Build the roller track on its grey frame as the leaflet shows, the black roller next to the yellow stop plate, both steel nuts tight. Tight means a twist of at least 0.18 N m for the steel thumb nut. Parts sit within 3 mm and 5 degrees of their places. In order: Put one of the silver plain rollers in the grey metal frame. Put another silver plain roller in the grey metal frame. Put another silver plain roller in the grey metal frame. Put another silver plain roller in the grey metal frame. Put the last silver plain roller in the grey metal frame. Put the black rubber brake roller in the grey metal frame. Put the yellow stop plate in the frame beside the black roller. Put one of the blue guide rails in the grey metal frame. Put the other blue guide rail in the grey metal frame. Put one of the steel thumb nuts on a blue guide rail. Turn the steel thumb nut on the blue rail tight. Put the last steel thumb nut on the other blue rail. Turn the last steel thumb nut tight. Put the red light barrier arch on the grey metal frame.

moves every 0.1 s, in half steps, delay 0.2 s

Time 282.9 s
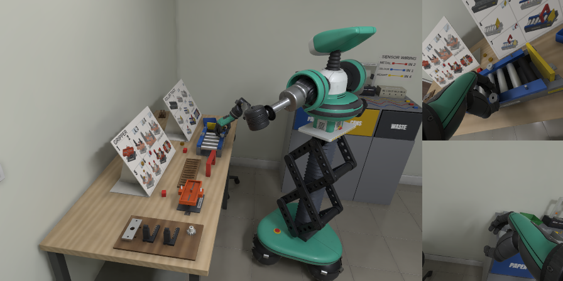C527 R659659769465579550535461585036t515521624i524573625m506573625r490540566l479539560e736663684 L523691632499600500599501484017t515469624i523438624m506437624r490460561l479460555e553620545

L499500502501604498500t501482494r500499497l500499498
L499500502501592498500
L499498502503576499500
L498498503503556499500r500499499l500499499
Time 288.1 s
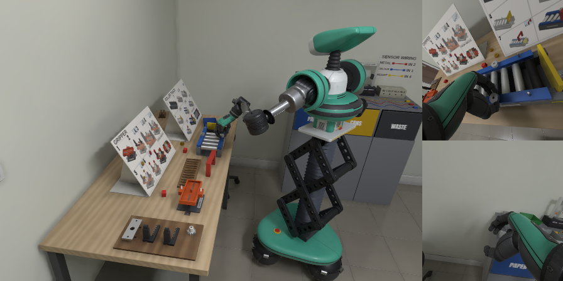C527 R659659770465579550535462585036t515521624i524573625m506573625r490540566l479539560e736663684 L522691632500600501597500523018t514469623i523438624m507435624r490460563l479461557e554635552

L498500499497616501500t503483495r500500497l500500498
L500500500498622499500m500507498l500500498
L502500501499614497500t501482495r500499497l500499498
L502500501499604497500
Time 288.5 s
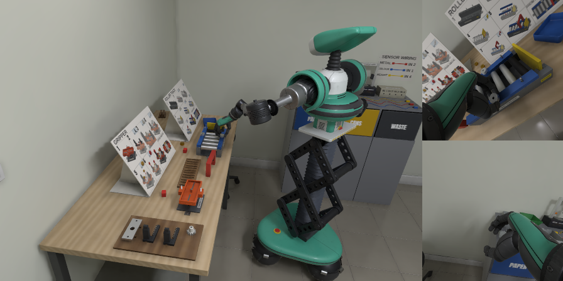C527 R659659769465579550535461585036t515521624i524573625m506573625r490540566l479539560e736663684 L522691631499600499591500459017t516469624i523438624m506437624r490460560l479460554e554610542

L501500503501588498500r500499498l500499498
L499500502503564499500
L498500503503544499500
L500500504503534499500t500483494r500499499l500499499
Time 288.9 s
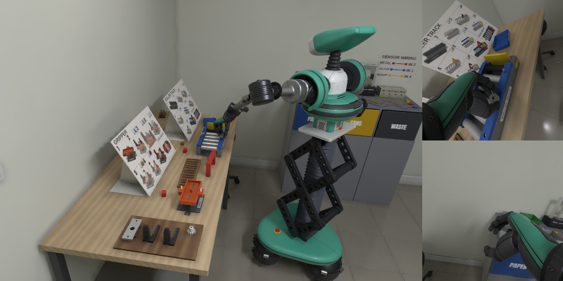C527 R659659769465579550535461585036t515521624i524573625m506573625r490540566l479539560e736663684 L523691631500600499552499414017t516469624i523438624m506437624r490459557l478459552e554594544

L500500504500532500500e490468529
L498500503500530500500
L498498503502532501500i499505499r499499499
L498498503502534501500
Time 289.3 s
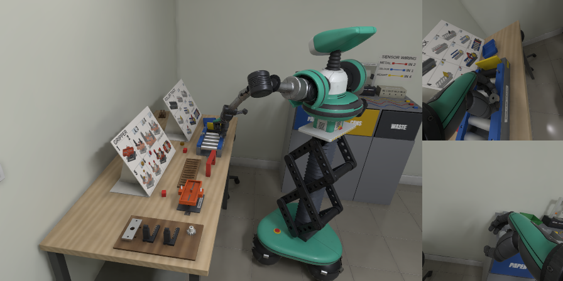C527 R659659769465579550535461585036t515521624i524573625m506573625r490540566l479539560e736663684 L522691631500600499531499405017t515470624i523438624m506437624r490458556l478458551e552588548

L496500502500546500500
L496500502500562500500
L498500503501576498500
L498500503501590498500t498482494r500499500
